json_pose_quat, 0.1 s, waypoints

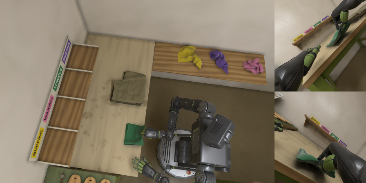R 458 -21 862, 67 1 -74, 74 0 67, 0, tips 11 36 125, 17 50 125, 6 45 63, -10 42 56, -22 42 51. L 415 193 803, 49 -22 -85, -77 36 -53, 28, tips 56 -104 75, 26 -141 101, 4 -153 102, -17 -145 97, -40 -123 85. Base. Camera 464 227 2457, 5 -36 -93, -99 -14 1
{"right": {"position": [0.458, -0.021, 0.862], "rotation": [0.254, 0.658, 0.661, 0.258], "gripper": 0.000, "thumb": [0.011, 0.036, 0.125], "index": [0.017, 0.050, 0.125], "middle": [0.006, 0.045, 0.063], "ring": [-0.010, 0.042, 0.056], "little": [-0.022, 0.042, 0.051]}, "left": {"position": [0.415, 0.193, 0.803], "rotation": [0.152, -0.516, 0.810, -0.233], "gripper": 0.028, "thumb": [0.056, -0.104, 0.075], "index": [0.026, -0.141, 0.101], "middle": [0.004, -0.153, 0.102], "ring": [-0.017, -0.145, 0.097], "little": [-0.040, -0.123, 0.085]}, "base": [0.000, 0.000, 0.000]}

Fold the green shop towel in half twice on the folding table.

{"right": {"position": [0.474, -0.018, 0.901], "rotation": [0.244, 0.661, 0.666, 0.245], "gripper": 0.001, "thumb": [0.016, 0.056, 0.119], "index": [0.019, 0.034, 0.118], "middle": [0.006, 0.044, 0.064], "little": [-0.021, 0.042, 0.051]}, "left": {"rotation": [0.153, -0.519, 0.809, -0.232], "gripper": 0.027, "thumb": [0.055, -0.104, 0.074], "index": [0.027, -0.143, 0.097]}}
